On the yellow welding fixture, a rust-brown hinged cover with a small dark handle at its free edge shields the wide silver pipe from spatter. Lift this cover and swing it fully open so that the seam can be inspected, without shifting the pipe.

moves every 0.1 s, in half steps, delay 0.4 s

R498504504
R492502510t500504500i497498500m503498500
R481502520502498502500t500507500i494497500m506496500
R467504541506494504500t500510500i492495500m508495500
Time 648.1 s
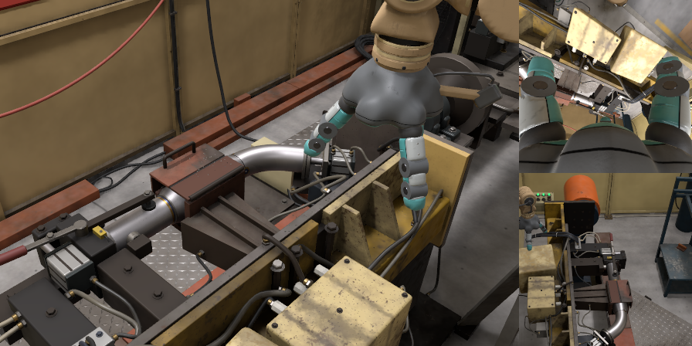C537 R541594385500600500432500427133t500420620i569540620m431540620e624495355

R450504563508490504500t500510499i491495499m509495499
R440504578510488506500t500511499i491495499m509495499
R434506588512488506500t500511499i491495499m509495499
R436508594514488508500t500511500i491495500m509495500
R435508596514488508500t500511500i491495500m509495500
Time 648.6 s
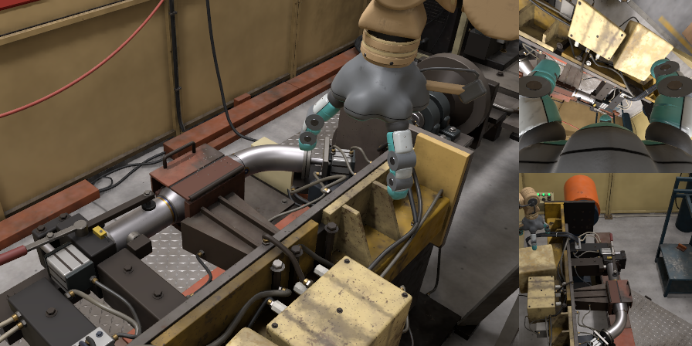C537 R535594392498600503435501424119t500430620i560535620m440535620e618495358

R436510594514488508500t500511500i490494500m510494500
R434514592514486508500t500511500i490494500m510494500
R432516592514486508500t500511500i490494500m510494500
R432518594514488508500t500512500i490494500m510494500
R432520594514488508500t500512500i489494500m511494500
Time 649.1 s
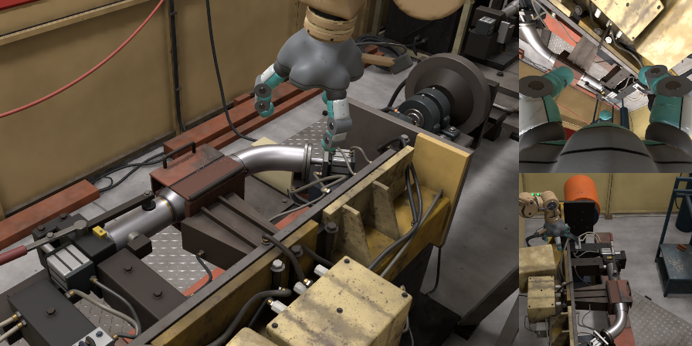C537 R518596416490599513443505418088t500447619i547527620m453527620e603500367

R430520594514486508500t500512500i489494500m511494500
R430522592514486508500t500511500i489494500m511494500
R432524590514488508500t500510500i489494500m511494500
R434528590514488508500t500505500i495497500m505497500
R432534586514486508500t500504500i495497499m505497499
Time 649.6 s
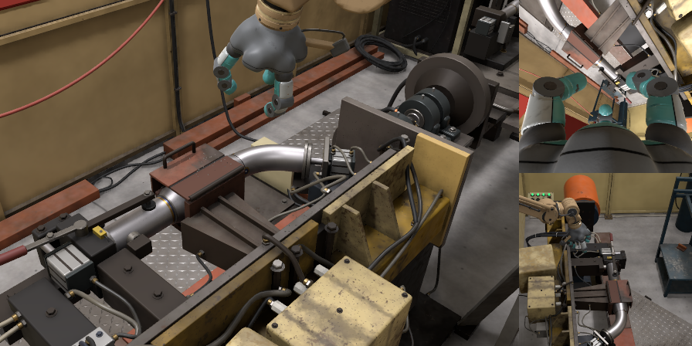C537 R501600439481596522454511412054t500464620i533519620m467519620e588509379

R430540584514486510500t500503499i495497498m505497498
R432544586514488510500t500507496i490494494m510494494
R436550582514488508500t500501499i498499499m502499499
R438556576512488508500t500503499i496498498m504498498
R446558565512488508500t500505498i494497497m506497497
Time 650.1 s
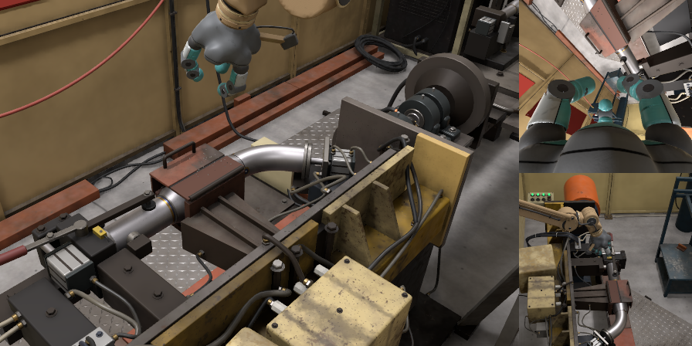C537 R483608461471591530463518409033t500474620i523514620m477513620e576524392

R457556553510490506500t500506497i493496495m507496495
R469546537508494504500t500496502i504503503m496503503
R477534525506496504500
R486522516
hold
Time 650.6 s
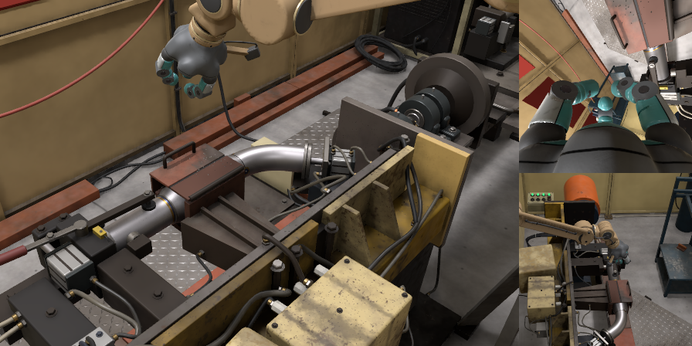C537 R470622479462586535472525407015t500481616i515509615m485509615e566544402

hold
hold
hold
hold
R492506506
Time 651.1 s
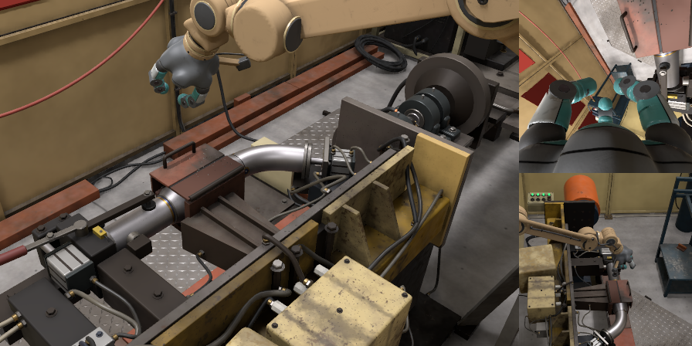C537 R467626482460584536473527408029t500475619i522512619m479512619e565549404

R490506508
hold
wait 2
R496506504
R496516506e518456482
R494528506e520472483
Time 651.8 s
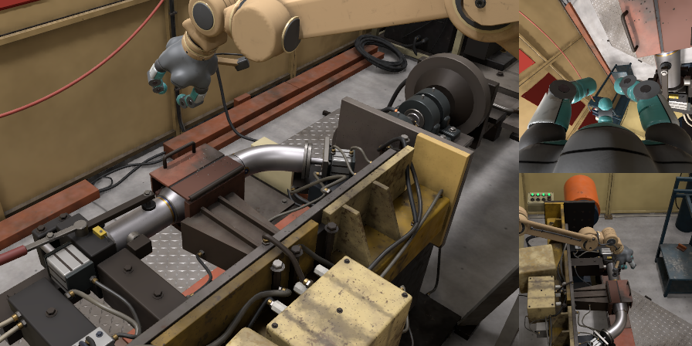C537 R467626482460584536473527408029t500475619i522512619m478512619e564550404

R494542504e518484482
R494554504e518490484
R496552504e518488484
R496546504e518486484
R496542504e518486482
R496542504e518486482
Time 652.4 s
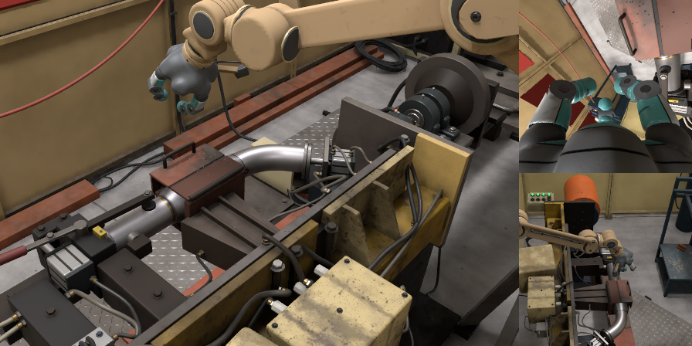C537 R466633482460584536473527408029t500475619i522512619m478512619e564558404

R496544504e518486484
R496542504e518486484
R496544504e518490484
R496550504e518494484
R494546504e518492484
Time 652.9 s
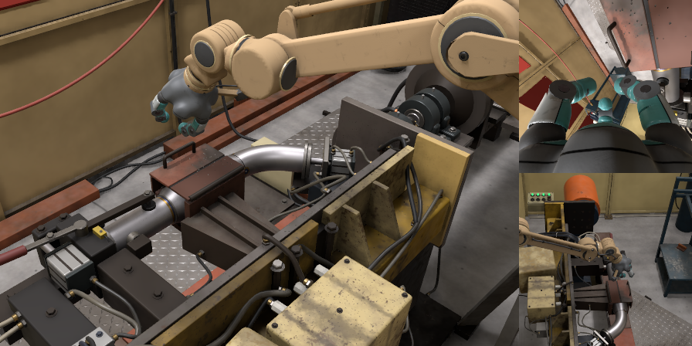C537 R467644482460584537473527408029t500475619i522512619m478512619e564568404

R494536506e520486483
R496520504e520470483
hold
hold
R496504504
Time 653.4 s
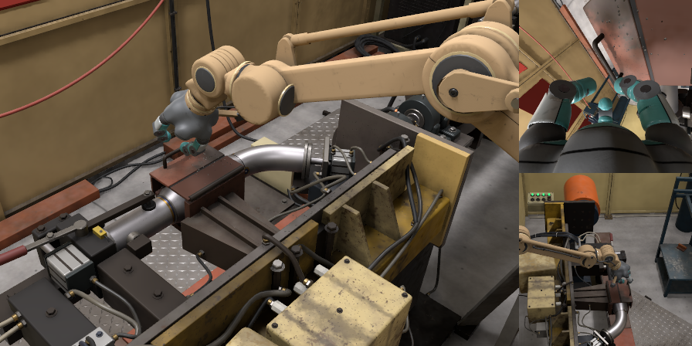C537 R466655482460584536473527408029t500475619i522513619m478512619e564579404

hold
hold
R496508510
R496516518
R495526526
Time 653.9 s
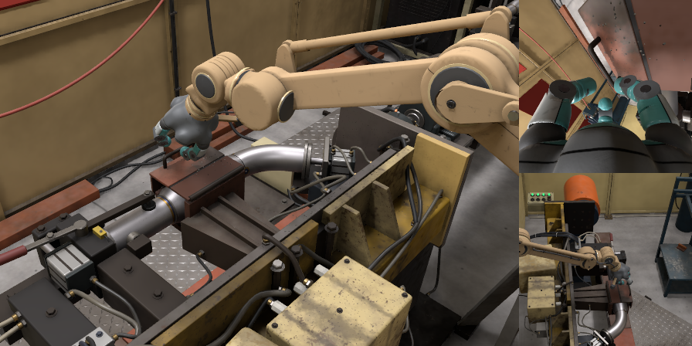C537 R467656482460584536473527408029t500475619i522513619m478512619e564580404

R493530528500502500500
R491530524
R489524520
R490520516t500503500i497498500m503498500
R490518514t500504500i496498500m504498500
R490516510t500504500i495497502m505497502
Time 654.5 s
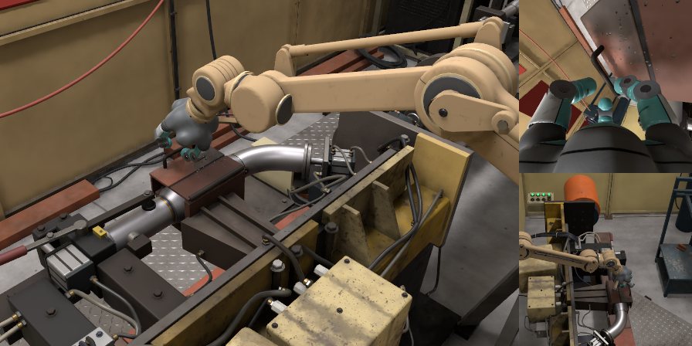C537 R466661487460584537472527408029t500475619i522513619m478512619e563587407

R490514508t500504500i494497503m506497503
R492512506t500504500i494496501m506496501
R492508506t500504500i494496499m506496499
Rt500505500m506497497
R494506506t500505500i497498499m504498498
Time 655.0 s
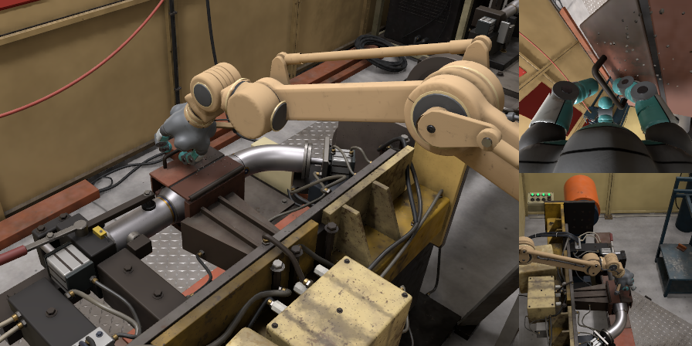C537 R465665489460584537472527408022t500479619i519511621m481511621e562592408

Rt500505500i501501501
Rt500505500
Rt500505499
R494504506t500505498
Rt500504498
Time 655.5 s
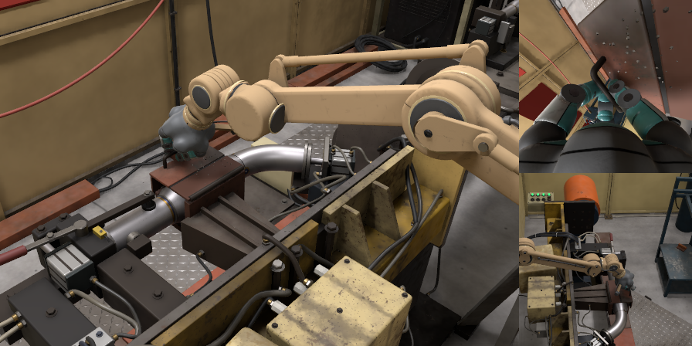C537 R464666489460584537472527408008t500485620i513508622m488507621e562593408

Rt500505497i493496496m505497497
Rt500512491i482489486m516491487
Rt500519483i473484473m524486475
R496502504500500502500i473485472m523487475
R498496504502500502500i475486475m521488477
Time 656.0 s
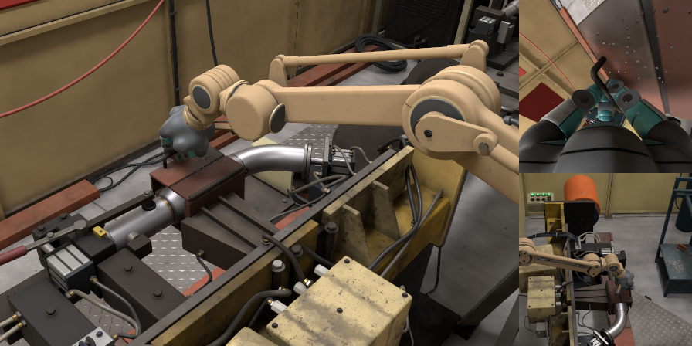C537 R464666489460584537472527408003t500491619i513507622m490506620e562593408

R500490502504500502500t500517485
R500480498504500504500
R504472496504500506500i475486474
R508464492506500508500m521488477
R512456490510500508500
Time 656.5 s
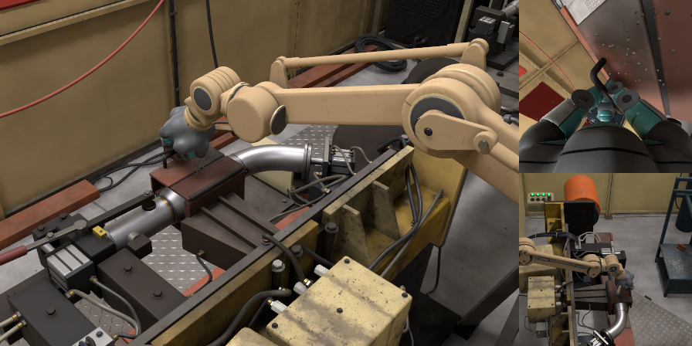C537 R464666489459583538472528408000t500493617i511506620m492505619e562591408

R516454486510500510500
R520452483512500512500
R527450477514502514500
R531450471516502516500
R539454463516500516500
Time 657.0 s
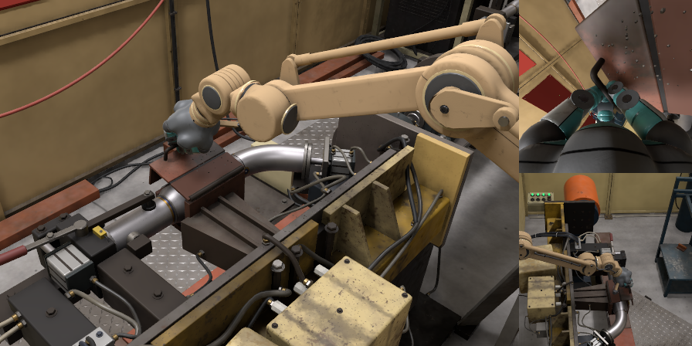C537 R467658487453577543470532410000t500493617i511506621m492505619e565580405

R545458457516500518500
R553464453518500518500
R555474453518500518500
R553486455516500516500
R549496459514500516500
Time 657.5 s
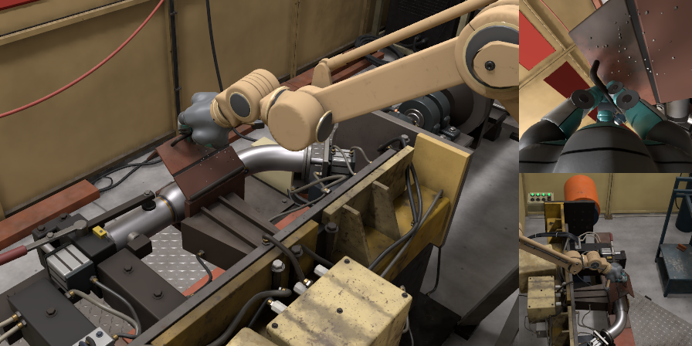C537 R475647479442562553464539415000t500493617i511506621m492505619e573562399

R545502463514500514500
R543506463512500512500
R537508467510500510500
R531510473508500510500
R525512479506500508500
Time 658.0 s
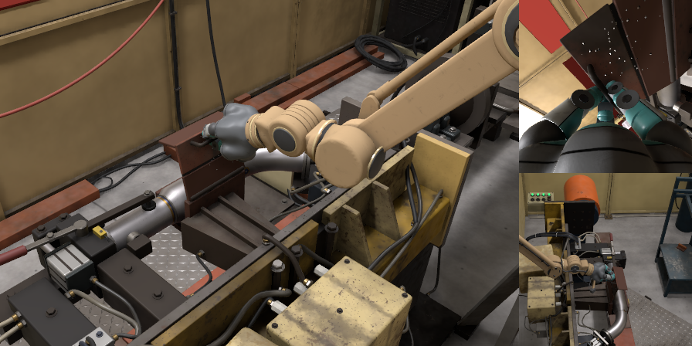C537 R487645468433542561457545422000t500493617i510506620m492505619e577555394

R520512485504500504500
R514510488502502502500
R512508492
R508506494
R506506494
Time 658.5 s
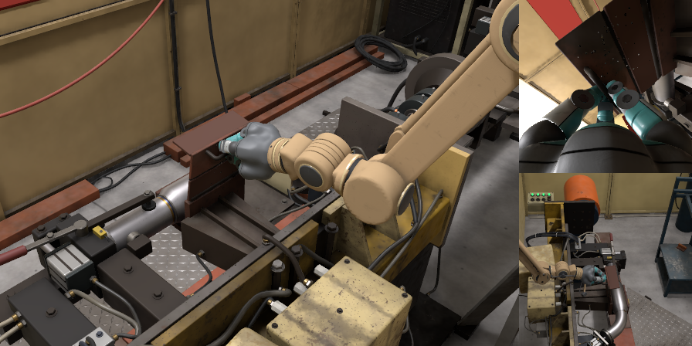C537 R494647462430530564453548426000t500493617i511506621m492504619e576556395

hold
hold
R504500498
R502504498t500510491i481489482m514492485
R504504498t500492500i499499495m497502498
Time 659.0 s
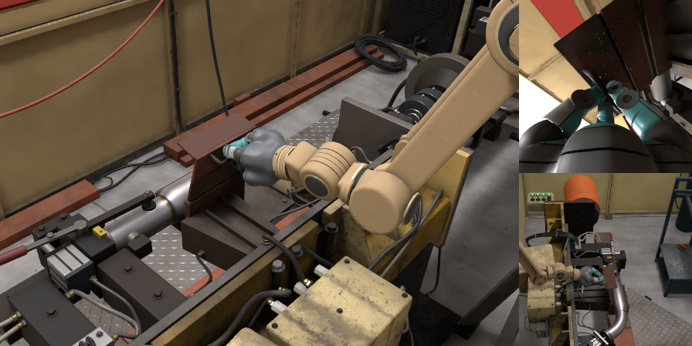C537 R495648461430530565452548426000t500493617i511506621m492504619e575557395

R504504496t500474504i518511501m477513503
R508502494t500458502i533519499m467519502
R508502494t500463501i534520497m468518501
R506502496t500477498i523513498m478513499
R510498494t500491499i510506499
R520486485498500498500t500498500
R529476477494500494500m498501500
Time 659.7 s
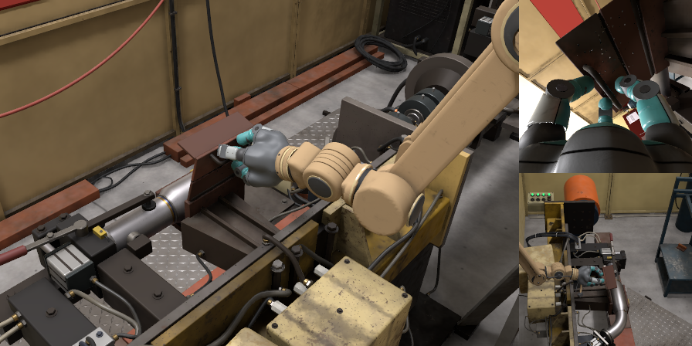C537 R497647459430530565452547426058t500457620i534519620m468519621e576556394

R533470471490500490500t500501500
R533468469488500488500
R531466471486500486500
R527466475484500484500
R521472481484500484500
